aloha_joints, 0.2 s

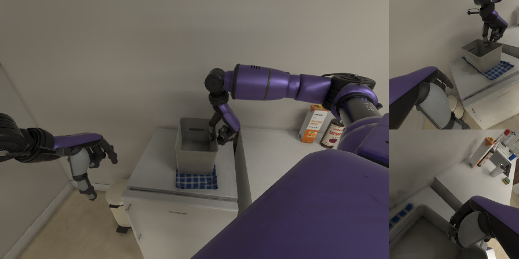R joints 85 71 -86 107 84 -102 162, 641 -610 141, 23 32 -92, -56 -73 -39, 4, tips 27 69 215, 41 99 218, 11 98 218, -18 75 98, -40 73 89. L joints 86 27 -84 108 -113 60 -133, 673 -63 206, -11 -13 -98, -74 67 0, 96, tips 26 2 218, 26 -165 220, 11 -76 130, -17 -71 115, -37 -68 104. Torso joints 521. Head -38 34. Camera 113 -55 726, 65 -51 -57, -61 -79 1
[1.502, 0.464, -1.471, 1.890, -1.968, 1.054, -2.323, 0.57, 0.026, 0.002, 0.218, 0.026, -0.165, 0.220, 0.011, -0.076, 0.130, -0.017, -0.071, 0.115, -0.037, -0.068, 0.104, 1.492, 1.246, -1.495, 1.865, 1.457, -1.782, 2.830, 0.02, 0.027, 0.069, 0.215, 0.041, 0.099, 0.218, 0.011, 0.098, 0.218, -0.018, 0.075, 0.098, -0.040, 0.073, 0.089, 0.521, -0.661, 0.593]

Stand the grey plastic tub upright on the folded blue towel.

[1.502, 0.464, -1.471, 1.890, -1.968, 1.054, -2.323, 0.57, 0.026, 0.002, 0.218, 0.026, -0.165, 0.220, 0.010, -0.076, 0.131, -0.017, -0.071, 0.116, -0.037, -0.068, 0.104, 1.492, 1.247, -1.495, 1.866, 1.457, -1.781, 2.830, 0.05, 0.027, 0.067, 0.215, 0.041, 0.103, 0.218, 0.011, 0.103, 0.218, -0.018, 0.075, 0.098, -0.038, 0.072, 0.089, 0.521, -0.661, 0.590]
